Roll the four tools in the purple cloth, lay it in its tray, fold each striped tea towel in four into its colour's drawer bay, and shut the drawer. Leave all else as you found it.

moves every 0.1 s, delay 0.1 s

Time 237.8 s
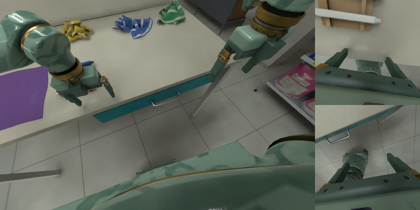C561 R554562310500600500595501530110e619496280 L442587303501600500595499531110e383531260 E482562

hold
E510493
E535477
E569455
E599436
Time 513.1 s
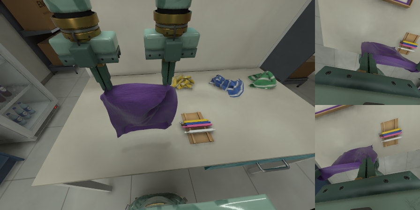C548 R507549313500600499600500509002e577494297 L464549309500600501599500510002e402489271 E494549

R504505476 L502506477499500500500
R504506478 L502506478
R503506480 L501506480
R503507485 L501506485
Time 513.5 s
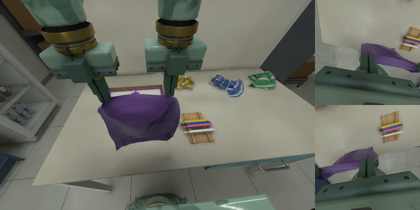C548 R508552303500600500600500509002e580494296 L465552298501600500599499510002e399489268 E494549

R502507490 L500507490
R501509495500499500500 L500509495
R500512498 L500511499e501501502
R500515501 L500514501
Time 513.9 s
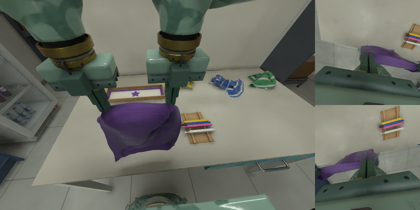C548 R508555300499600500600501510002e580495297 L465555295501600500599499510002e398490269 E494549

R500517502 L500516502
R501519502 L499519503
R501521503 L499521504
R500522504 L499522504
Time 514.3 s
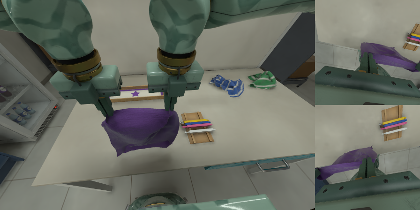C548 R508562300499600500600501510002e580498299 L465561296501600500599499510002e399492271 E494549

R500522504 L499522504
R500522504 L499522505
R500521504 L500522506
R501521506 L500522508
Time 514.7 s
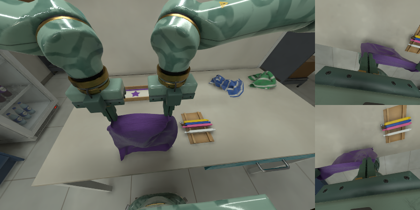C548 R508571302499600500600501510002e579503302 L465571298501600499599499510002e399496275 E494549

R500521510 L499522510
R499522513 L498522513
R499522517 L497523516
R499522520 L497523520
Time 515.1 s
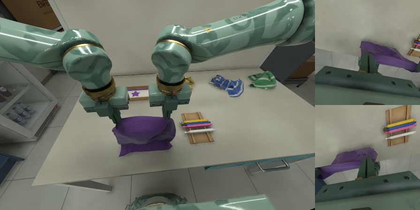C548 R507581307500600499600501510002e577510305 L465581303501600499599499510002e401502281 E494549

R499523522 L497522522
R499523523 L497522523e507512511
R499523524 L497523523e508512511
R498523525 L497522524e508514511
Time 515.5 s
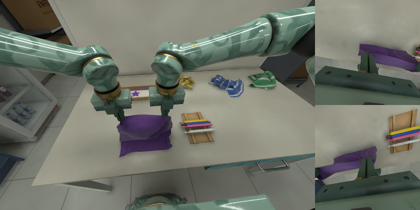C548 R507589315499600499600501510002e576514307 L464590311501600499599499510002e402507284 E494549

R498523525e489512505 L497521525e509516511
R497521525 L497520525e508513510
R498520523 L497520523
R499520522 L497520522
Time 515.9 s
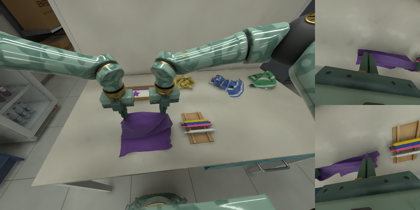C548 R505600327500600499600501510002e571521310 L463600322501600499599500510002e407514290 E494549

R499520522 L498520523
R498519522 L498520523
R499519521 L497520522
R499519521 L497519521
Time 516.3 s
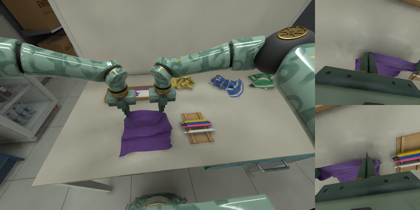C548 R504607335499600499600501510002e567526312 L462607331501600499599499510002e410519293 E494549

R499519521 L497519521
R500518520 L497519521
R500517519 L497518520
R500515518 L498516517
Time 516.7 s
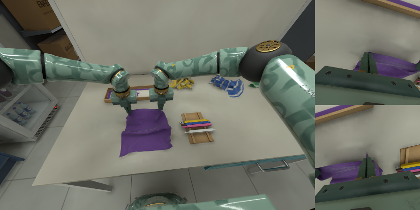C548 R504616345499600499600501510002e562534313 L461616341501600499599499510002e415528297 E494549

R500514516 L498514515
R499512514 L498512514
R499510513 L498511514
R499510513 L498510513
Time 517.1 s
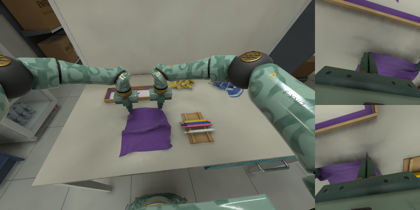C548 R503621351499600499600501510002e558538313 L461621346501600499599499510002e418533298 E494549

R500509513 L498510512
R500508511 L498508511
R499507509 L499507509
R500505507 L499505507
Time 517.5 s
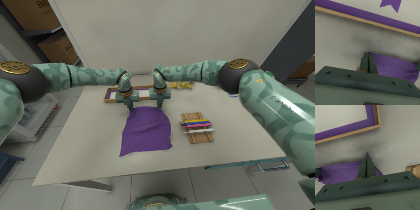C548 R503625357499600499600501510002e552543312 L460625352501600499599499510002e422538299 E494549

R500503504 L499504505
R501502502 L499502503
hold
hold
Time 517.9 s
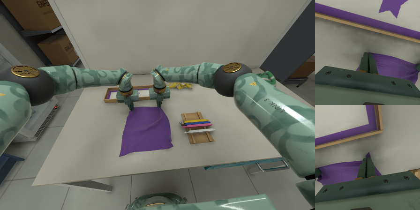C548 R502626359499600499600501510002e551545312 L460627354501600499599499510002e424540300 E494549

hold
R503500500500500499514 L497500499500500500514
R505500501500500499524 L495500500500500500525
R507500501 L494499500
R507500500501500500511 L494498499501501501510
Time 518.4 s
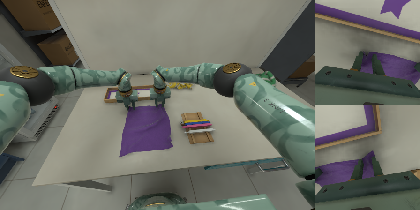C548 R503627359500600499600500510026e551545312 L459627354501600500599499510027e423540299 E494549

R507500500 L493498499
R507500500500501500503 L493499500500500500500
R506497500 L494498500
R505494499500501500500 L496496500
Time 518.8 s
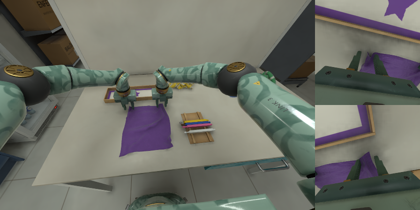C548 R506627359500600500600500509040e554544313 L456627354500600500600500510037e421539299 E494549

R504488498500503500500 L497491499
R504484498500504500503 L497487498500500500506
R503483497500505500500 L497485498
R503485497500506500503 L496484498500500500496
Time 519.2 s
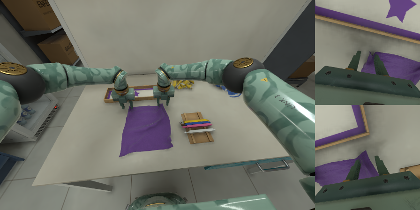C548 R508623359500600500600500506043e557541313 L454623354500600500600500510043e419537299 E494549

R504488496500506500500 L496485497
R505491496500507500500 L495486497
R506493494500509500500 L492487496500499500500
R506494492500510500506 L488487496500498500500
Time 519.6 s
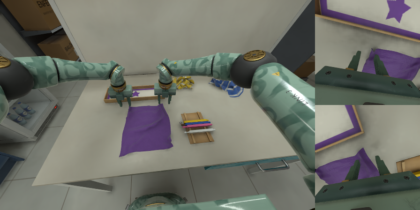C548 R510618358500600500600500496046e561537313 L452617353500600500600500510039e416532297 E494549

R507494490500512500500 L485487494500498500500
R508495488500513500503 L484487492500497500500
R510495487500515500500 L482487491500496500500
R511495486500516500504 L480487491500496500500
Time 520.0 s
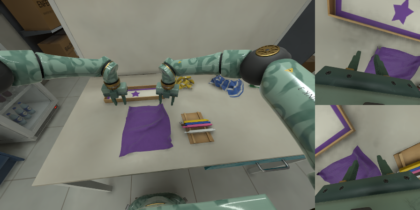C548 R513615354500600501598500479055e566534313 L447612351500600501599500513039e410528295 E494549

R512495485499517500500 L479487491499496500500
R512495484499518500504 L479486491499496500500
R512495483500519500500 L480487492500496500500
R512495482500519500504 L480488492500496500500
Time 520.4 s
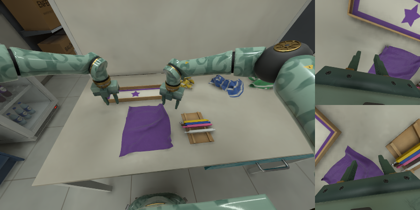C548 R518613347500600500589500455063e574531311 L438607347501600500598499519039e402523290 E494549

R512496481500519500500 L481490492500497500500
R512496481500519500503 L482491493500497500500
R512496482499518500500 L485493494500497501500
R512497483499518500503 L488494495500497501500
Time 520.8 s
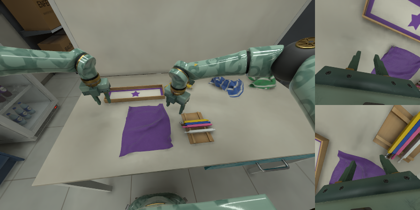C548 R523612339500600501571501429070e584529309 L429602344501600501597499524039e395520284 E494549

R511498483500518500500 L491496495
R510498484500517500503 L494497496499499500500
R510498485500516500500
R509498486500514500500
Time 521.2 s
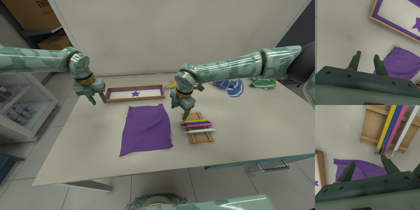C548 R528611332500600501550501414076e590529306 L425600342500600500596500527039e393519283 E494549

R508498487500513500500
R507497488500512500503
R506498490500510500500
R504499492499507500500
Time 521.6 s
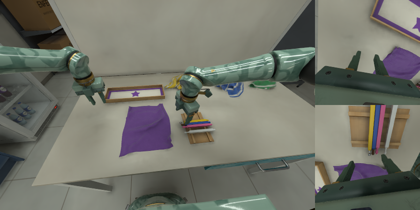C548 R531610327500600501533501406079e595528304 L425600342500600500596500527039e393519283 E494549

R503499495499505500500
R502499496500503500500
hold
hold
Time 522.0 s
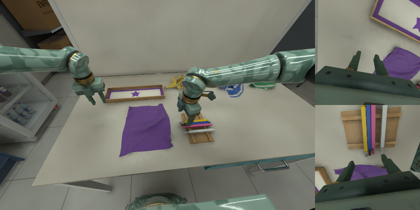C548 R532610325500600501527501404079e596529303 L425601342500600500596500527039e393519283 E494549

hold
R507501498500502500505
R515503497500503500500
R521505496500505500500 L500499499
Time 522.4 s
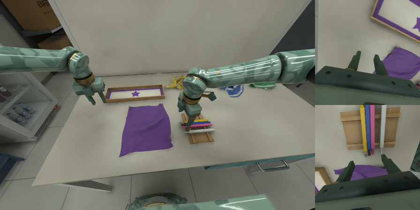C548 R534610324500600501525501403084e599529302 L425601342500600500596500527039e393519283 E494549

R524506495500505500500
R526508495499505500500
R525509495500506500500
R521509496500505500500
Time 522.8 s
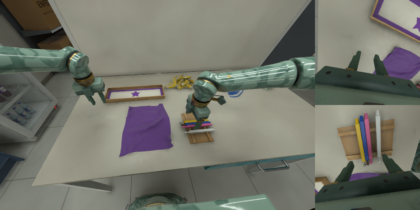C548 R543613323500600500519500402084e605530298 L425600342500600500596500527039e393519283 E494549

R516509497500504500505
R510510497500503500500
R506510497
R505511498500501500497
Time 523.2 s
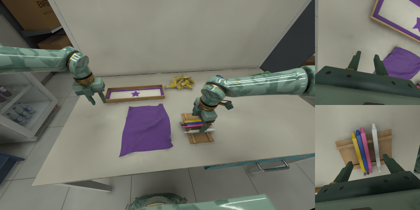C548 R550618321500600500512500401089e611533294 L425600342500600500596500527039e393519283 E494549

R504511499500502500500
R503511499
R503510499500501499500
R503507499
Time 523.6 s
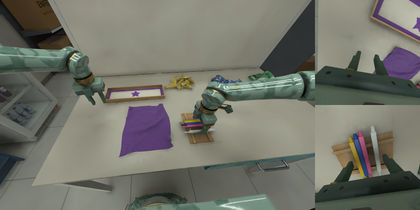C548 R552622321500600500510500401086e611536294 L425600342500600500596500527039e393519283 E494549

R502505499500501500500
hold
hold
hold
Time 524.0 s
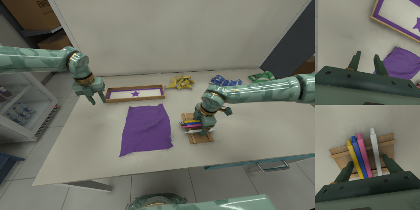C548 R552624321500600500509500400086e611537294 L425600342500600500596500527039e393519283 E494549

R500499500500500500495
R500499501500500500487
R500500502
R500500502500500500490
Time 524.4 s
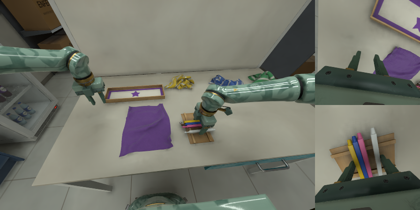C548 R552624321500600500509500400073e611537294 L425600342500600500596500527039e393519283 E494549

R500500502
hold
hold
R500499500501500500491
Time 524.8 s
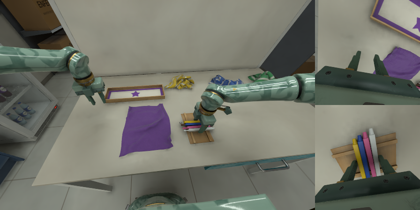C548 R552625322500600500509500400063e610537294 L425600342500600500596500527039e393519283 E494549

R500499501
hold
R499500500500500500491
hold
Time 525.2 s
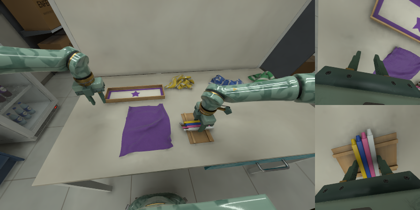C548 R552624323500600501509501400052e611537294 L425600342500600500596500527039e393519283 E494549

hold
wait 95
R500496500
R499491499
R499487500
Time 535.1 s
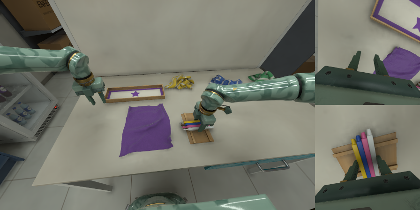C548 R552623323500600501509501400052e610536294 L425600342500600500596500527039e393519283 E494549

R499486500
R498486500
R496487500
R493490501
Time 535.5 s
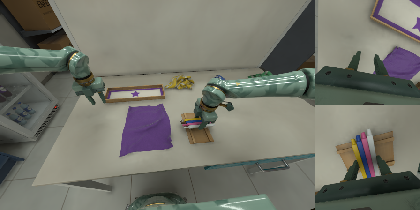C548 R551618323500600501509501400052e611534294 L425600342500600500596500527039e393519283 E494549

R488492503
R478494505
R467496506
R457496508
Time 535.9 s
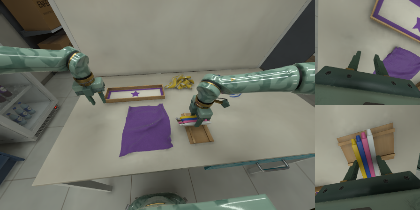C548 R544615324500600500509500400052e607532297 L425600342500600500596500527039e393519283 E494549

R451496509
R448496509e456498522
R447496508
R449496508
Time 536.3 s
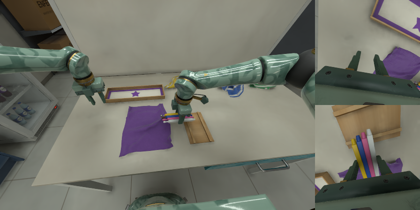C548 R521613329501600500509500400052e585532309 L425600342500600500596500527039e393519283 E494549

R454497507
R462498506
R468499505
R473502504
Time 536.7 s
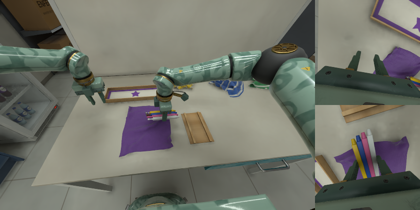C548 R504613331501600500509500400052e569534312 L425600342500600500596500527039e393519283 E494549

R476505504
R479509503
R480511502500499501500
R481512502
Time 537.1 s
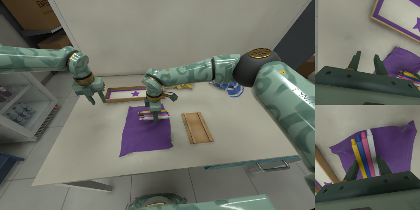C548 R494617333500600500510500400052e559537313 L425600342500600500596500527039e393519283 E494549

R482512502
R485512501
R488512501
R492509501
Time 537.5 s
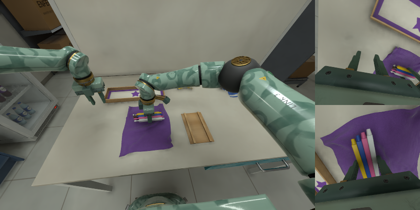C548 R488621333500600500510500401052e553541313 L425600342500600500596500527039e393519283 E494549

R495506500
hold
R499500499
hold
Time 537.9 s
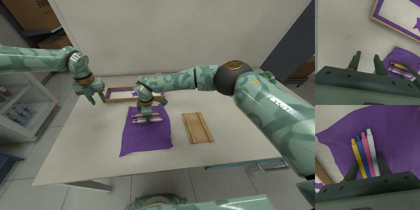C548 R486624334500600500510500401052e550543312 L425600342500600500596500527039e393519283 E494549

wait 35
R500500499
R500501499
R500503499
R499503500
R499504500
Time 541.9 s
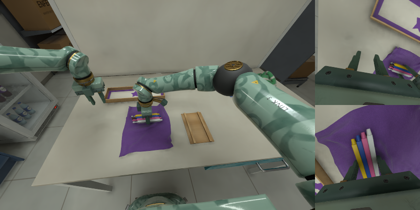C548 R486625334500600500510500401052e550544312 L425600342500600500596500527039e393519283 E494549

R500504499
R501504499
R501503499
R500502500
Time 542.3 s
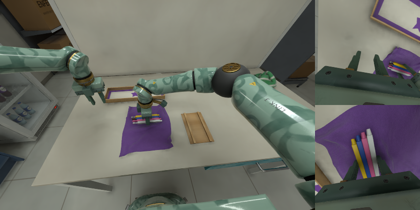C548 R486627334500600500510500401052e550545312 L425600342500600500596500527039e393519283 E494549

R500499499
hold
hold
hold
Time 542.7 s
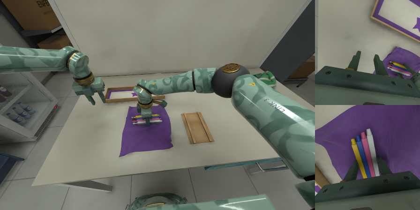C548 R486627334500600500510500401052e550545312 L425600342500600500596500527039e393519283 E494549

R500500500
hold
hold
hold
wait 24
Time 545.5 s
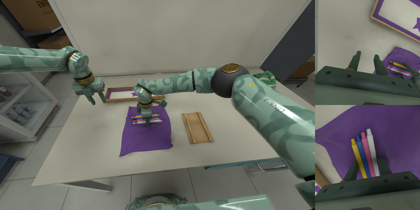C548 R486627334500600500510500401052e550545312 L425600342500600500596500527039e393519283 E494549

hold
hold
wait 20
R500499499500500500514
R500499500500500500504
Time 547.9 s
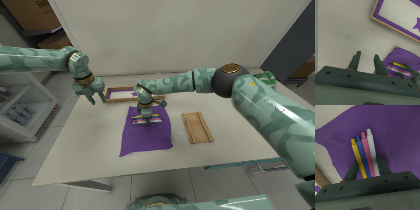C548 R486627334500600500510500401053e550545312 L425600342500600500596500527039e393519283 E494549

R500499500
R500499499500500500508
R500498499
hold
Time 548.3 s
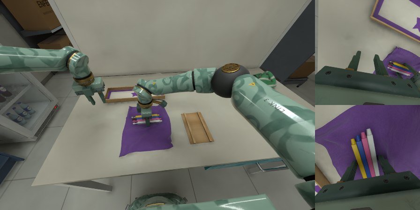C548 R486627334500600500510500401064e549545312 L425600342500600500596500527039e393519283 E494549

hold
R501495500
R502490500
R502485500500499500500
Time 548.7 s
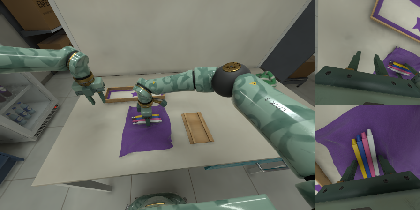C548 R486625334500600500510500401064e550544312 L425600342500600500596500527039e393519283 E494549

R502482501500498500500
R501483501500498500500
R501487500
R501493500500499500500
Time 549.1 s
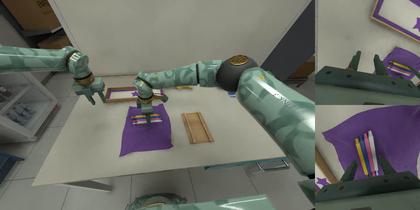C548 R487619334500600500512500401064e551540313 L425600342500600500596500527039e393519283 E494549

hold
hold
hold
R501499501500497500503 L502500500
R503498504500493500496 L504502501
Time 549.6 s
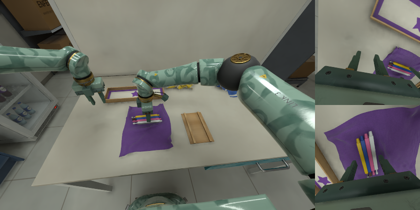C548 R487618334500600500513500401064e552539313 L425600342500600500596500527039e393519283 E494549

R505498507500490500500 L506503502500501500500
R506498509500488500500 L507503502
R507497510500487500500 L508503502500501500500
R508497510500485500494 L508504502500502500500
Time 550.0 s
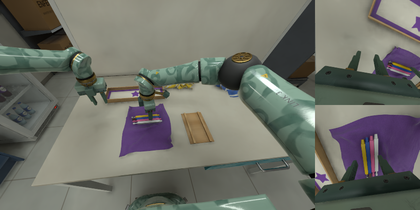C548 R489617338500600500529500404060e553538313 L428602343500600500597500526039e395520285 E494549

R508497510500484500500 L509505503
R509497511500483500497 L510505504500501500503
R509497512500482500500 L511505505501502500500
R510498512500482500497 L511506504501502500495
